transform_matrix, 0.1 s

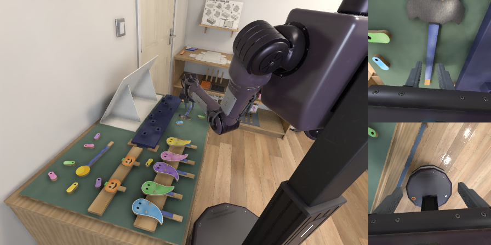R 374 -37 914, 0 0 -100, 0 -100 0, 110. L 591 144 828, 27 -21 -94, 60 80 0, 30. Base. Camera -296 553 1383, 75 -33 -57, -33 -94 11
right matrix: 1.000 0.000 -0.002 0.374 0.000 -1.000 -0.001 -0.037 -0.002 0.001 -1.000 0.914; gripper: 0.110
left matrix: -0.750 0.604 0.268 0.591 0.568 0.797 -0.206 0.144 -0.339 -0.003 -0.941 0.828; gripper: 0.030
base: 0.000 0.000 0.000

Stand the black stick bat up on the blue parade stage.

right matrix: 1.000 0.000 -0.001 0.374 0.000 -1.000 -0.001 -0.037 -0.001 0.001 -1.000 0.914
left matrix: -0.750 0.604 0.269 0.591 0.568 0.797 -0.205 0.144 -0.338 -0.001 -0.941 0.823
